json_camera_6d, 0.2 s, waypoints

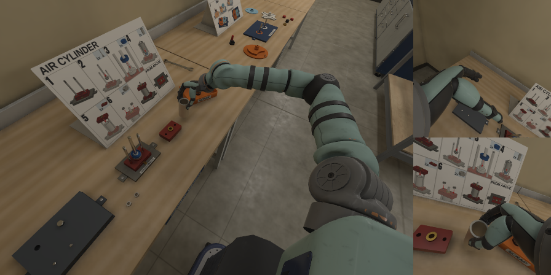R -89 -135 721, -41 73 55, -64 -66 40, 33, tips 12 12 105, 17 58 106, 3 58 105. L -286 125 177, -11 -48 87, 96 -27 -3, 81, tips 13 10 103, 18 -89 104, 3 -89 105. Base. Camera 596, 10 -58 -81
{"right": {"position": [-0.089, -0.135, 0.721], "rotation": [-0.653, 0.185, -0.734, -0.636, -0.661, 0.399], "gripper": 0.033, "thumb": [0.012, 0.012, 0.105], "index": [0.017, 0.058, 0.106], "middle": [0.003, 0.058, 0.105]}, "left": {"position": [-0.286, 0.125, 0.177], "rotation": [-0.250, -0.832, -0.495, 0.962, -0.270, -0.032], "gripper": 0.081, "thumb": [0.013, 0.010, 0.103], "index": [0.018, -0.089, 0.104], "middle": [0.003, -0.089, 0.105]}, "base": [0.000, 0.000, 0.000]}

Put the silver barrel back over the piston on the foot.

{"right": {"position": [-0.086, -0.159, 0.681], "rotation": [-0.653, 0.185, -0.734, -0.636, -0.660, 0.399], "gripper": 0.019, "thumb": [0.014, 0.038, 0.098], "index": [0.017, 0.041, 0.100], "middle": [0.003, 0.050, 0.103]}, "left": {"position": [-0.286, 0.126, 0.177], "rotation": [-0.250, -0.832, -0.496, 0.962, -0.270, -0.032], "gripper": 0.081, "thumb": [0.013, 0.010, 0.103], "index": [0.018, -0.089, 0.104], "middle": [0.003, -0.089, 0.105]}, "base": [0.000, 0.000, 0.000]}
